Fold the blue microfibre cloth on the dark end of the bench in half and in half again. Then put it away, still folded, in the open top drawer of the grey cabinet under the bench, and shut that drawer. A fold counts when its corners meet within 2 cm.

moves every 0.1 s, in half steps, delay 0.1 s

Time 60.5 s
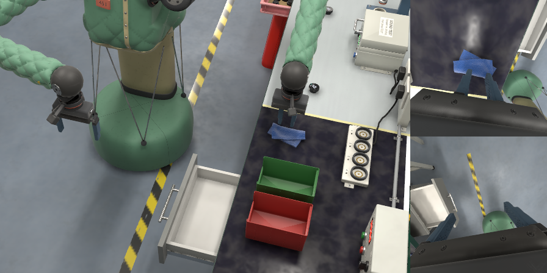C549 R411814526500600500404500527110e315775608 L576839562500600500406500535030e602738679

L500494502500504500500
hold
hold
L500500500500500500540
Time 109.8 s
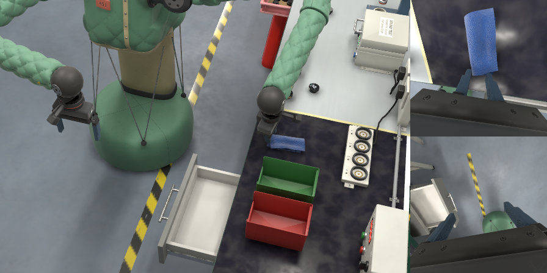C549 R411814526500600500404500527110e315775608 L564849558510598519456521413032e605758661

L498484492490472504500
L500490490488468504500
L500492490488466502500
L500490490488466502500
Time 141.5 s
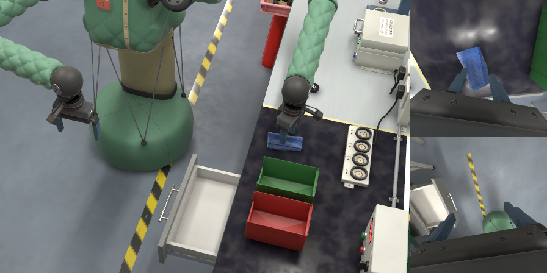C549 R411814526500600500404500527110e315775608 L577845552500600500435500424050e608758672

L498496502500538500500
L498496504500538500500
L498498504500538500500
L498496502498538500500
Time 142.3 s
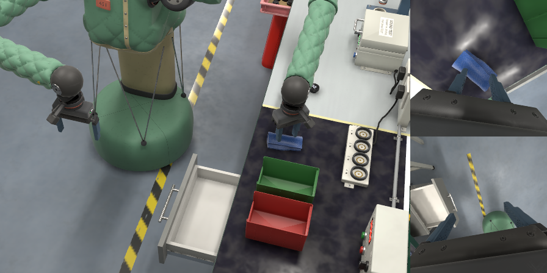C549 R411814526500600500404500527110e315775608 L576845552500600500405500470050e609760672

L498496502500538500500
L498498502500538500500
L498498502500538500500
L498496502500536500500
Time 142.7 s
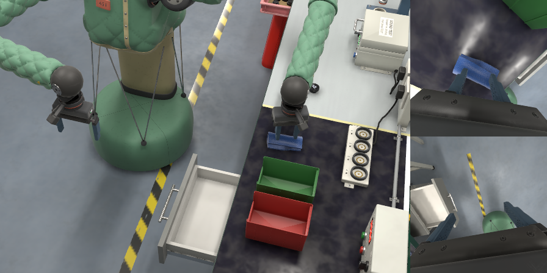C549 R411814526500600500404500527110e315775608 L576845552500600500400500498050e609762672

L498496502500530500500
L498496504500524500500
hold
L498494502498504500500
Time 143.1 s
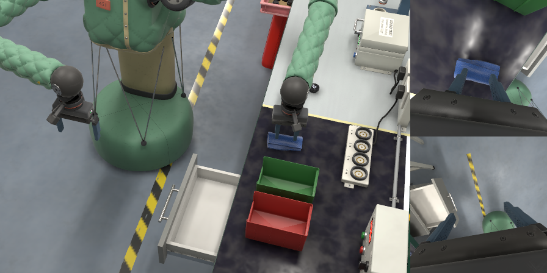C549 R411814526500600500404500527110e315775608 L576845552500600500401500515050e609762672

hold
L500496502
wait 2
L498504504
L498516504
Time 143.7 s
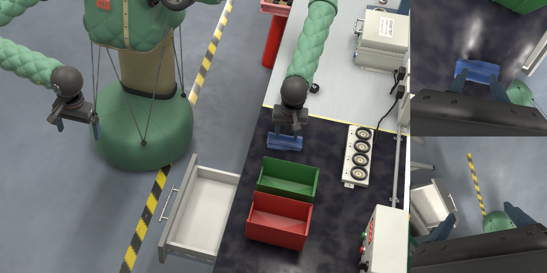C549 R411814526500600500404500527110e315775608 L576845552500600500401500515050e609762672

L500526504
L500526504
L500522504
L498516502
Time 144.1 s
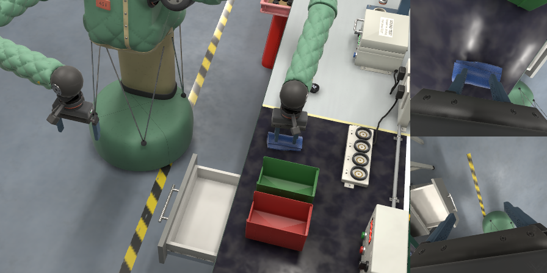C549 R411814526500600500404500527110e315775607 L576851552500600500401500515050e610764671

L498510502
L500504502
L500502502
L500502502502500500500
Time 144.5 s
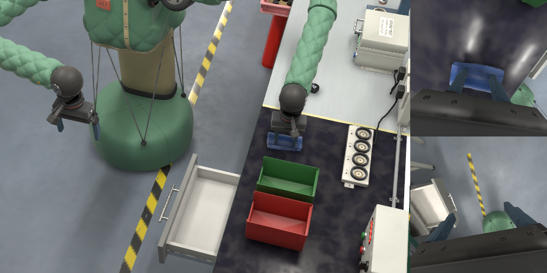C549 R411814526500600500404500527110e315775608 L576854552500600500401500515050e610764671

L500502504
hold
L498500502
hold
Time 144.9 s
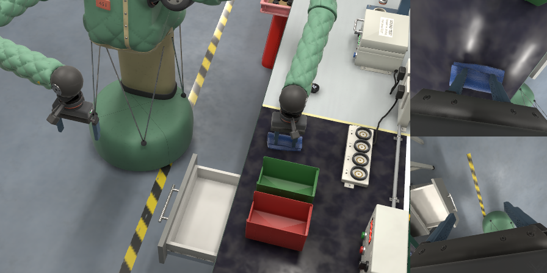C549 R411814526500600500404500527110e315775607 L576854552500600501401500515049e610765670

hold
L500500502500500500494
hold
hold
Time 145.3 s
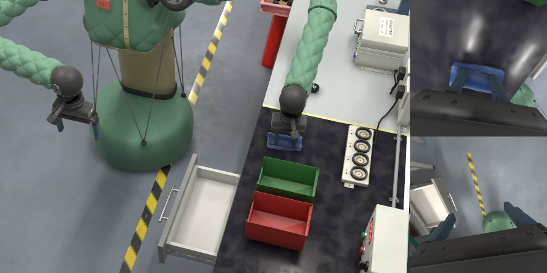C549 R411814526500600500404500527110e315775607 L576854552500600501401500515044e610765670

L498498504498500500494
hold
L498500504500500500494
hold
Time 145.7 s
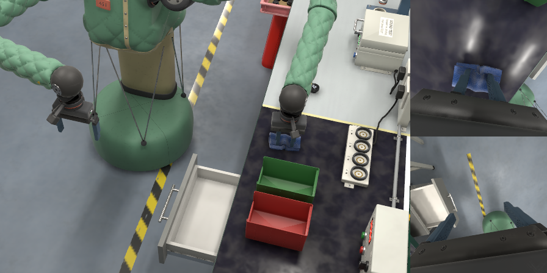C549 R411814526500600500404500527110e315775607 L576854552500600500401500515032e610765670

L498500502500500500494
hold
L498500502500500500494
hold
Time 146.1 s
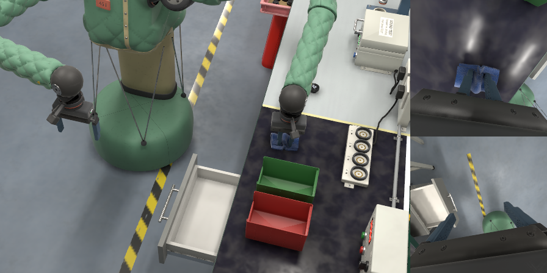C549 R411814526500600500404500527110e315775607 L576854552500600500401500515020e610765670

L500500502500500500494
hold
L498500504500500500495
hold
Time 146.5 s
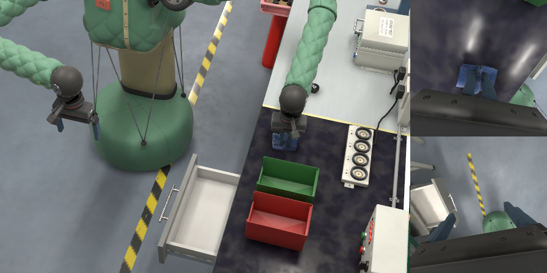C549 R411814526500600500404500527110e315775607 L576854552500600500401500515012e610765670

L498500502500500500496
L500500502
hold
L500494502498500496500
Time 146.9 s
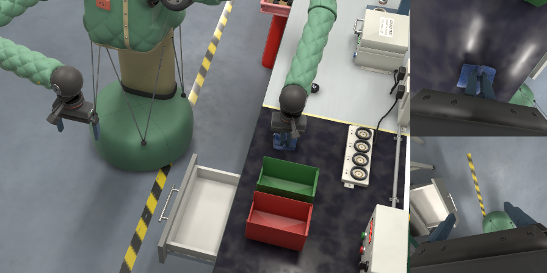C549 R411814526500600500404500527110e315775607 L576854552500600500401500515009e610765670

L502482502498500490497
L504464502497500480500
L508448502495500472500
L510446502493500466500
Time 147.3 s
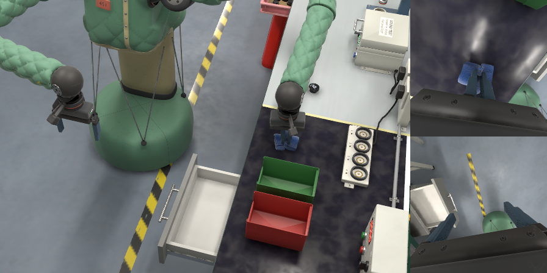C549 R411814526500600500404500527110e315775607 L577848552513599498402513515008e609762671

L514456500493500464500
L516470500495500462500
L516478498495500462500
L516484498495500462500
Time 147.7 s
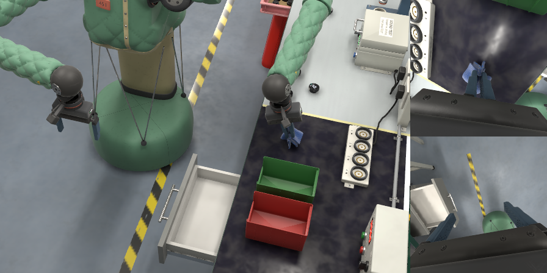C549 R411814526500600500404500527110e315775607 L580842552538592494409539514008e607758668

L518488501493500462500
L518488501493500462500
L516488500495500462500
L512492500495500462500
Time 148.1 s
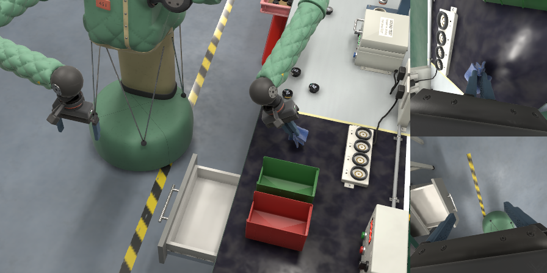C549 R411814526500600500404500527110e315775608 L584840551561578491422562511008e606756664

L510494500493500462500
L506496500493500462500e491518454
L502502502495500462500
L496508504495500464500
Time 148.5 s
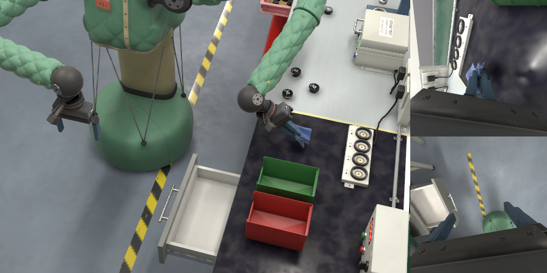C549 R411814526500600500404500527110e315775607 L586840551580559488442581508008e603757656

L490510504495500466500
L478512505497500476500e486520446
L464518509498500490500e478502445
L450520510500500506500e471480451
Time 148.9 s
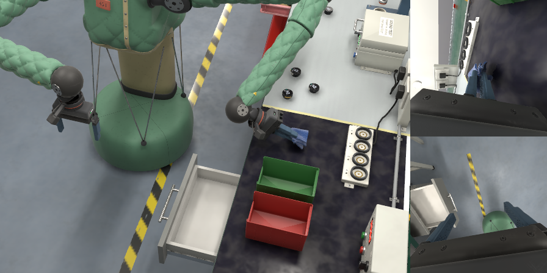C549 R411814526500600500404500527110e315775608 L581844551589544487456590506008e600759647

L442520512501500518500e473474461
L442518510503500526500e489496478
L450514508505500530500e508524498
L462512509505500528500e516534506
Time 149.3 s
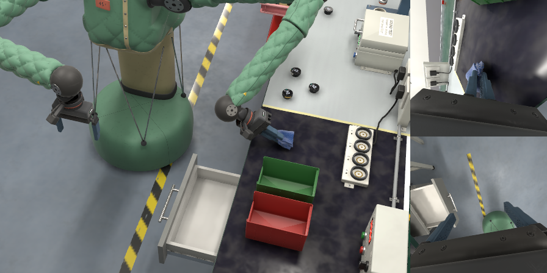C549 R411814526500600500404500527110e315775608 L570849553581558488442581508008e599757645

L472506507503500522500
L482502505502500514500
hold
hold
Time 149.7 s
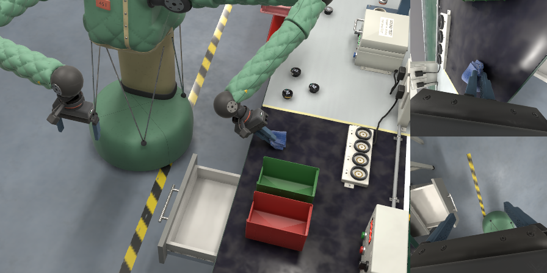C549 R411814526500600500404500527110e315775608 L566850554574567489434575509008e601760647

hold
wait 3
L502496504
hold
L502496504
